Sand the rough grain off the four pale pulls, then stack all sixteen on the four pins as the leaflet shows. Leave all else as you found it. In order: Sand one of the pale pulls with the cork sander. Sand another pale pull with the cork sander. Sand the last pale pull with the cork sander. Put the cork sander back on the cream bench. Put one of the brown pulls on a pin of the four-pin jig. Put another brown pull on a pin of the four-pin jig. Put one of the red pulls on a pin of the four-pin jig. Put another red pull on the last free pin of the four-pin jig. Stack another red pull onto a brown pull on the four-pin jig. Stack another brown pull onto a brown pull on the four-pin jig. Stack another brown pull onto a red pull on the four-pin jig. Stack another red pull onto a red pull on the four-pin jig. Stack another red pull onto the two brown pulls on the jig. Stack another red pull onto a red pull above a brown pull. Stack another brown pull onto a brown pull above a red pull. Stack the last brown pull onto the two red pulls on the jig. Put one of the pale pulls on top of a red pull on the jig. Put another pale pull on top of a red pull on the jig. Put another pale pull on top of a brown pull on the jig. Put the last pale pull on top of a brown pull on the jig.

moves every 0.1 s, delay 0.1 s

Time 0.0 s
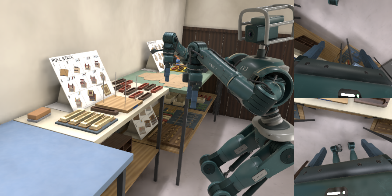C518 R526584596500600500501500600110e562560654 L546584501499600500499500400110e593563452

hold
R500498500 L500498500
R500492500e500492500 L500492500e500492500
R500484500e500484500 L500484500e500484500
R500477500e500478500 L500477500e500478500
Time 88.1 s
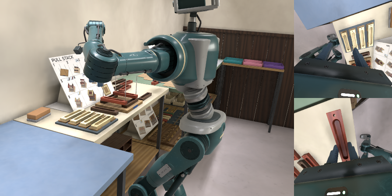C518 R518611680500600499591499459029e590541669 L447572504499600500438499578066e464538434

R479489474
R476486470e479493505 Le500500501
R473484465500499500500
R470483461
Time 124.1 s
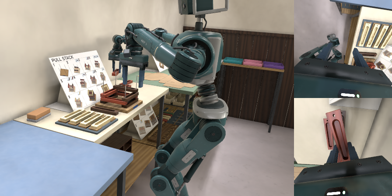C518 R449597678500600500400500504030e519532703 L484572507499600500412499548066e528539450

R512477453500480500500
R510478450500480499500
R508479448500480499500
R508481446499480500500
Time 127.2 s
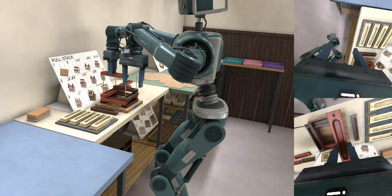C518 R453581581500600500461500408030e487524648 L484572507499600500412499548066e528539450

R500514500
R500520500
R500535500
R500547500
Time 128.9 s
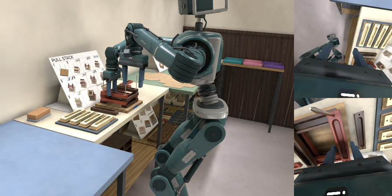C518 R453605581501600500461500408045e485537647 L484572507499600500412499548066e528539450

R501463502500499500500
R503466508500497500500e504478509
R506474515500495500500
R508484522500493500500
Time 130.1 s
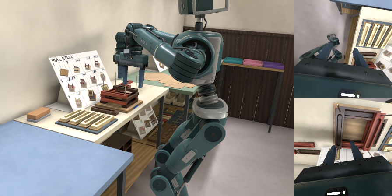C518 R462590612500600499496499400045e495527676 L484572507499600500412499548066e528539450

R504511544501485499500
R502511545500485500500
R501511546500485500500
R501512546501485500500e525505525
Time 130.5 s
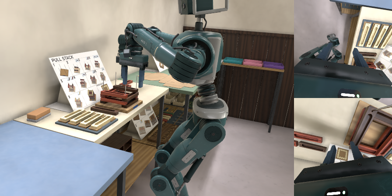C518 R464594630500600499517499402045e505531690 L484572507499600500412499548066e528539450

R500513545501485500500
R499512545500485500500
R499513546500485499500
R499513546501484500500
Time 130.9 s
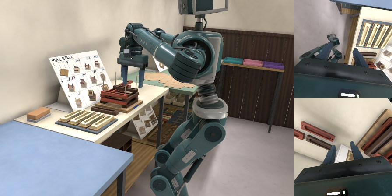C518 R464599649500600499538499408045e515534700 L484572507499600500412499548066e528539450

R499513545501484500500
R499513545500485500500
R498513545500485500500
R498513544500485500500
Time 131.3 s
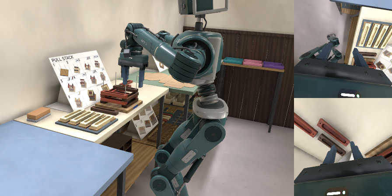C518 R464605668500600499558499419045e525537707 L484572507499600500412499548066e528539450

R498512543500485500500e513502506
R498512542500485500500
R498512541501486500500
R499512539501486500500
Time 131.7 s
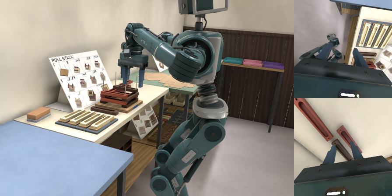C518 R463610686500600499574499433045e531539710 L484572507499600500412499548066e528538450

R498511537500487500500
R498510535500487500500
R498510531500488500500
R498509526500490500500
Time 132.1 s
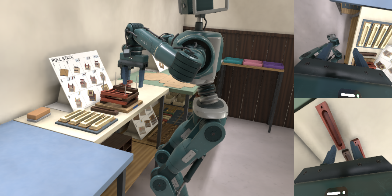C518 R462615702501600499586499448045e533541711 L484572507499600500412499548066e528538450

R499507521500491500500
R499505513500493500500
R499503506500496501500
R500502502
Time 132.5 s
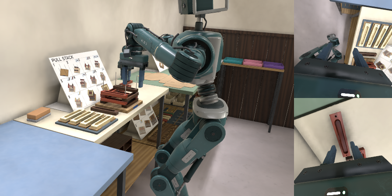C518 R462617709501600499591499458045e533542711 L484572507499600500412499548066e528538450

R500501501501499500500
hold
hold
hold
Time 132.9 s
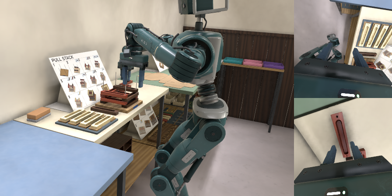C518 R461618710500600500592500460045e533542711 L484572507499600500412499548066e528538450

R501504499
R501509498
R501513498
R500513499
R500511500
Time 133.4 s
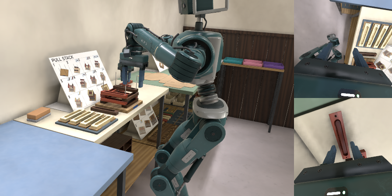C518 R462621709500600500592500460045e533543710 L484572507499600500412499548066e528538450

R500507501500500500475
R500504501
R500502500
hold
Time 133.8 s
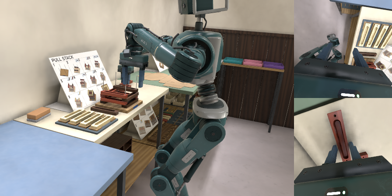C518 R462624709500600500592500460033e532545710 L484572507499600500412499548066e528538450

R500499500
R500491500
R500481500
R500473500
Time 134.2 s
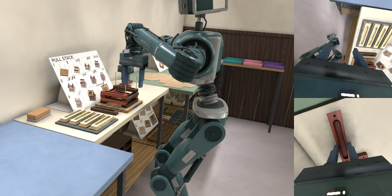C518 R462623709501600500592499460029e532544710 L484572507499600500412499548066e528538450

R500471500e504489503
R500476500e503490501
R500485501e501494500
R501494500
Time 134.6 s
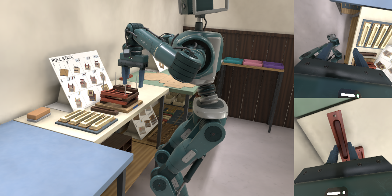C518 R462612709500600500592500460029e534540711 L484572507499600500412499548066e528539450

R500498500
hold
hold
R501497489
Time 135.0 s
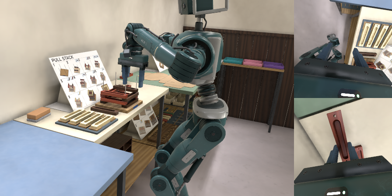C518 R462611709500600500591500460029e535540711 L484572507499600500412499548066e528539450

R502493477
R503489466
R504488460
R504487454
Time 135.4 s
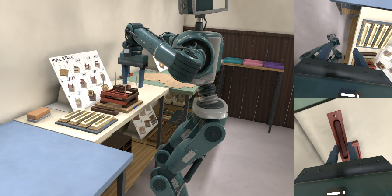C518 R463608701500600500592500460029e535539711 L484572507499600500412499548066e528539450

R505485450500499500500
R505484447e488493495
R506484446e485490493
R505484444
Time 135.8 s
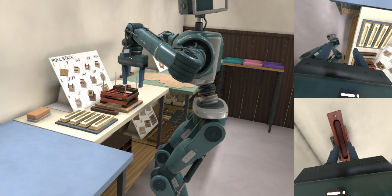C518 R465602680500600500592500460029e532537710 L484572507499600500412499548066e528538450

R506484444
R505483444
R505484445
R505483445499499500500
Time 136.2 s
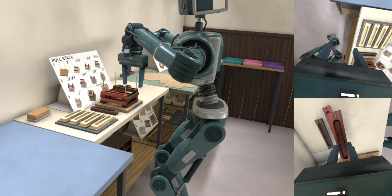C518 R467595657501600500592499460029e523533705 L484572507499600500412499548066e528539450

R505483445e471486477
R505484444
R505484444
R504484445
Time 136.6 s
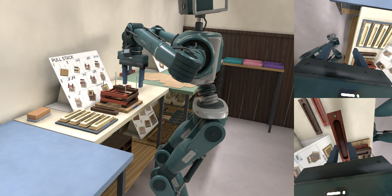C518 R469588634501600500592499461029e511528695 L484572507499600500412499548066e528539450

R504484446
R503485448
R503485451500499501500
R502487456e483488465
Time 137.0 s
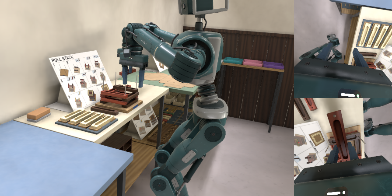C518 R471582611501600500592499461029e499524680 L484572507499600500412499548066e528539450

R502489462e487489469
R501492472499500500500e491493476
R501494482
R501497491
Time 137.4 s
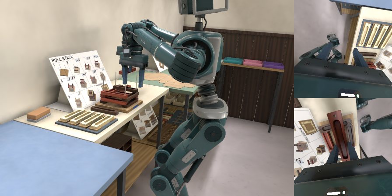C518 R471577595500600500592500462029e493520667 L484572507499600500412499548066e528539450

hold
hold
R499500500
hold
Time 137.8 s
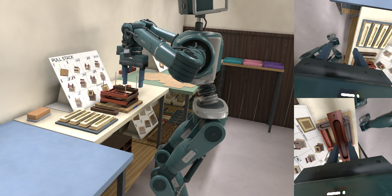C518 R471576593500600500592500462029e492519665 L484572507499600500412499548066e528539450

R500500500
hold
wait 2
R508501492
R515502484
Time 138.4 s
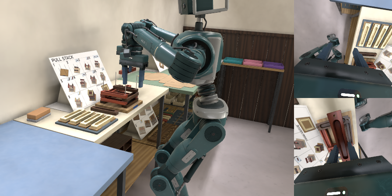C518 R472576593500600500592500461029e492519665 L484572507499600500412499548066e528539450

R516505482500499500500
R511507487
R506508493
R502508497
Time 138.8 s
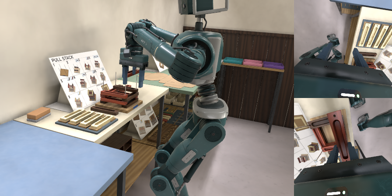C518 R477578586500600500593500462029e490519660 L484572507499600500412499548066e528539450

R501509499
R500510500
R500514500
R500519500
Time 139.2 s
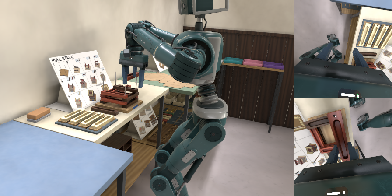C518 R478582586500600500593500462029e490521660 L484572507499600500412499548066e528539450

R500529500
R499536500
R500535500
R500528500
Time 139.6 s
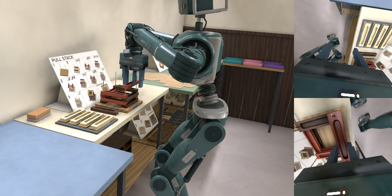C518 R478595586501600500593499462029e488527659 L484572507499600500412499548066e528539450

R500518500
R500510499500500500515
R500504500
hold
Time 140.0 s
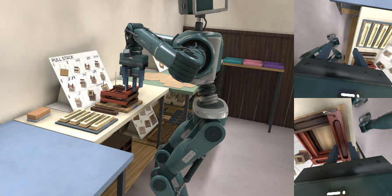C518 R478602586500600500593500462037e487531659 L484572507499600500412499548066e528539450

hold
hold
hold
R500491500
R499482502
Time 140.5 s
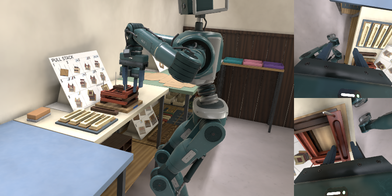C518 R478602586501600500593499462044e487532659 L484572507499600500412499548066e528539450

R495479510
R491483520
R487488530
R485491538e514494532
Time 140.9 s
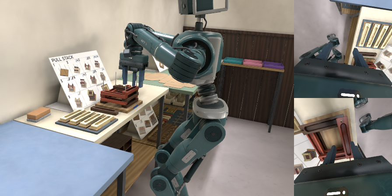C518 R475594592500600500593500462044e489528663 L484572507499600500412499548066e528539450

R485495545e517497535
R487499550500499500500e521500539
R491504553
R493507555501499500500
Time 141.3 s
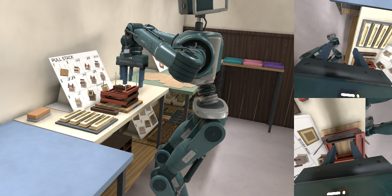C518 R469593611500600499593499463044e496527678 L484572507499600500412499548066e528539450

R494512556501499500500
R494516556
R494519555500499500500
R494521554500498500500
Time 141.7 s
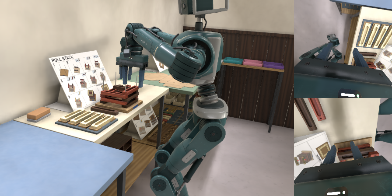C518 R467598634500600499593499464044e508531693 L484572507499600500412499548066e528539450

R495522553e526508521
R494523552501499500500
R494523548501499500500
R496523544
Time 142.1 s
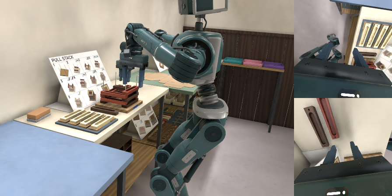C518 R465607656500600499594499466044e519535703 L484572507499600500412499548066e528539450

R496520538500499500500
R497517531500499500500
R497513520
R499510510
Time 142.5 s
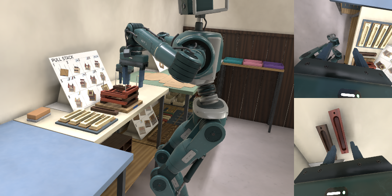C518 R463616671501600499595499468044e525539707 L484572507499600500412499548066e528539450

R499505503
hold
R500500500
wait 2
R501505499500499500500
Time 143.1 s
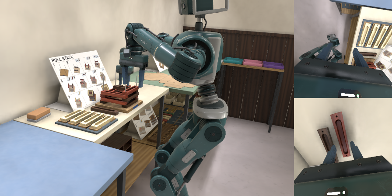C518 R463618672500600500595499468044e525540707 L484572507499600500412499548066e528539450

R501511498
R501514498500499500500
R500513499
R500510500
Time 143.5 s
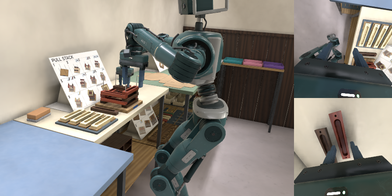C518 R463621672500600500595499469044e525542707 L484572507499600500412499548066e528539450

R500507500500500500475
R500504500
R500502500
hold
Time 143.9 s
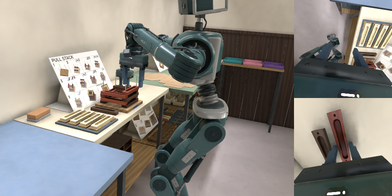C518 R463624672500600500595499469033e524543706 L484572507499600500412499548066e528539450

R500499500
R500491500
R500481500
R500473500e504487502 Le500500499
